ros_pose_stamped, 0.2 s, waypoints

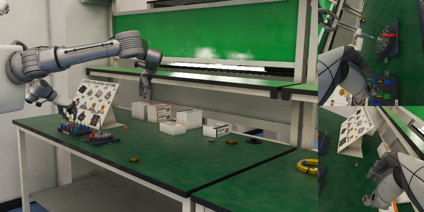R 661 -396 242, -5 8 -100, 75 66 2, 40, tips 14 23 134, 26 79 135, 7 79 135, -11 43 71. L 498 -32 106, 48 12 -87, -36 93 -7, 11, tips 15 -31 134, 17 -70 135, 7 -47 80, -11 -43 71. Base. Camera -944 -1372 515, 86 47 -18, 48 -88 0
right_pose: {position: {x: 0.6609, y: -0.3957, z: 0.2422}, orientation: {x: -0.409, y: -0.911, z: -0.028, w: 0.038}}
right_gripper: {position: 0.0398}
right_thumb: {thumb_x: 0.0140, thumb_y: 0.0227, thumb_z: 0.1338}
right_index: {index_x: 0.0259, index_y: 0.0788, index_z: 0.1354}
right_middle: {middle_x: 0.0068, middle_y: 0.0786, middle_z: 0.1349}
right_ring: {ring_x: -0.0107, ring_y: 0.0434, ring_z: 0.0712}
left_pose: {position: {x: 0.4981, y: -0.0317, z: 0.1058}, orientation: {x: -0.188, y: 0.948, z: 0.012, w: 0.255}}
left_gripper: {position: 0.0106}
left_thumb: {thumb_x: 0.0154, thumb_y: -0.0314, thumb_z: 0.1337}
left_index: {index_x: 0.0167, index_y: -0.0697, index_z: 0.1353}
left_middle: {middle_x: 0.0065, middle_y: -0.0467, middle_z: 0.0797}
left_ring: {ring_x: -0.0107, ring_y: -0.0434, ring_z: 0.0710}
base: {forward: 0.0000, left: 0.0000, turn_left: 0.000}

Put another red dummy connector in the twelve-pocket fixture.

right_pose: {position: {x: 0.6608, y: -0.3958, z: 0.2421}, orientation: {x: -0.409, y: -0.911, z: -0.028, w: 0.038}}
right_gripper: {position: 0.0402}
right_thumb: {thumb_x: 0.0142, thumb_y: 0.0221, thumb_z: 0.1333}
right_index: {index_x: 0.0260, index_y: 0.0785, index_z: 0.1350}
right_middle: {middle_x: 0.0068, middle_y: 0.0783, middle_z: 0.1349}
right_ring: {ring_x: -0.0107, ring_y: 0.0434, ring_z: 0.0710}
left_pose: {position: {x: 0.5131, y: -0.0040, z: 0.1000}, orientation: {x: -0.110, y: 0.961, z: -0.010, w: 0.255}}
left_gripper: {position: 0.0103}
left_thumb: {thumb_x: 0.0153, thumb_y: -0.0307, thumb_z: 0.1336}
left_index: {index_x: 0.0167, index_y: -0.0690, index_z: 0.1356}
left_middle: {middle_x: 0.0065, middle_y: -0.0471, middle_z: 0.0791}
left_ring: {ring_x: -0.0107, ring_y: -0.0433, ring_z: 0.0704}
